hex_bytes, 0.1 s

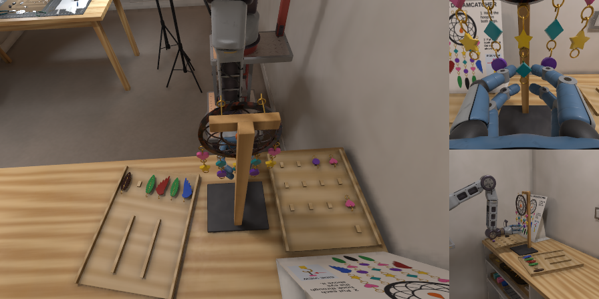R 22 551 295, 6 0 -100, -100 -1 -6, 22, tips 18 -19 147, 18 19 146, -18 16 145, -18 -15 145. Base. Camera 1551, -2 83 56, 100 2 0

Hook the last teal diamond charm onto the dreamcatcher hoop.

7F87FC812800800800F0E800800800800800800800800800800800800800800800
